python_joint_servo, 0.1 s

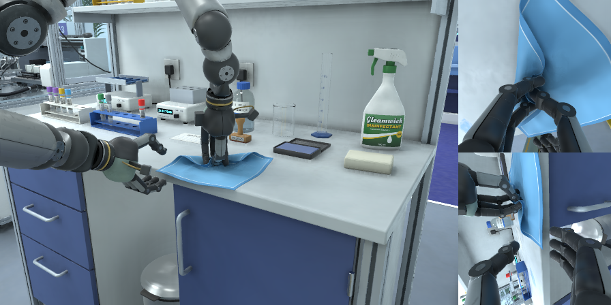R joints 81 -18 -119 95 3 -26 -91, 258 416 885, 0 91 -41, 0 -41 -91, 50, tips 0 -35 145, 23 33 146, 0 33 146, -23 33 146. L joints -26 133 -14 117 -49 16 -95, 334 539 878, -20 17 -97, 73 -63 -26, 0, tips 0 0 143, 23 7 143, 0 -14 150, -23 4 144. Torso joints 682. Camera 847 -145 1176, -54 78 -31, 82 57 0
right.servo_j([1.413, -0.322, -2.071, 1.664, 0.059, -0.450, -1.582])
right.gripper.move(0.050)
right.move_thumb(0.000, -0.035, 0.145)
right.move_index(0.023, 0.033, 0.146)
right.move_middle(0.000, 0.033, 0.146)
right.move_ring(-0.023, 0.033, 0.146)
left.servo_j([-0.457, 2.324, -0.248, 2.034, -0.856, 0.281, -1.654])
left.gripper.move(0.000)
left.move_thumb(0.000, 0.000, 0.143)
left.move_index(0.023, 0.007, 0.143)
left.move_middle(0.000, -0.014, 0.150)
left.move_ring(-0.023, 0.004, 0.144)
torso.move(0.682)

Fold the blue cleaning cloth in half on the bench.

right.servo_j([1.334, -0.341, -2.021, 1.594, 0.005, -0.429, -1.642])
left.servo_j([-0.460, 2.319, -0.250, 2.035, -0.852, 0.277, -1.653])
left.move_thumb(0.000, -0.010, 0.138)
left.move_index(0.023, 0.007, 0.144)
left.move_middle(0.000, 0.003, 0.144)
